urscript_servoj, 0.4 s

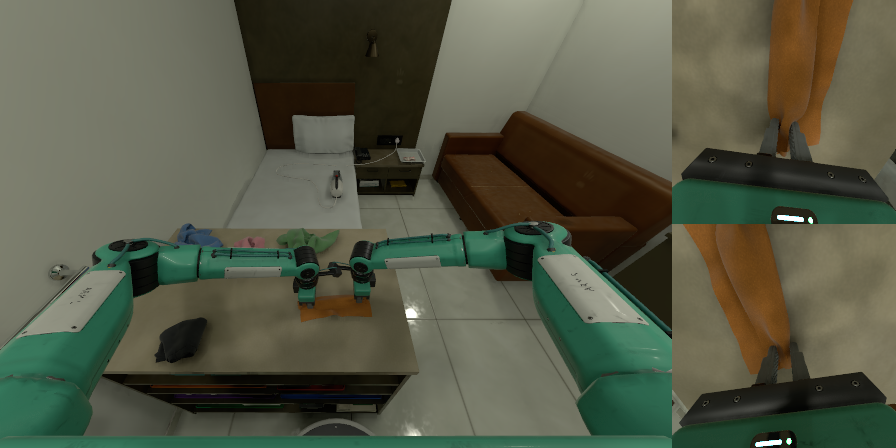R joints 75 24 -109 92 75 -66 -17, 543 -79 818, -2 0 -100, 100 0 -2, 18. L joints 70 27 -102 96 70 -72 -16, 523 86 817, -2 0 -100, -100 0 2, 17. Torso joints 725. Base. Head 0 42. Camera 139 0 1522, 74 0 -67, 0 -100 0
servoj([1.3177, 0.4169, -1.9109, 1.6033, 1.3159, -1.1525, -0.2911]) # right
rq_move(213) # right
servoj([1.2147, 0.4740, -1.7855, 1.6705, 1.2171, -1.2488, -0.2868]) # left
rq_move(217) # left
set_torso([0.725])
set_base([0.000, 0.000, 0.0000])
set_head([-0.0004, 0.7347])

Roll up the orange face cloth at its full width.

servoj([1.3136, 0.4205, -1.9102, 1.6104, 1.3215, -1.1550, -0.2904]) # right
rq_move(237) # right
servoj([1.2117, 0.4779, -1.7845, 1.6751, 1.2237, -1.2486, -0.2894]) # left
rq_move(236) # left
set_base([0.000, 0.000, 0.0001])
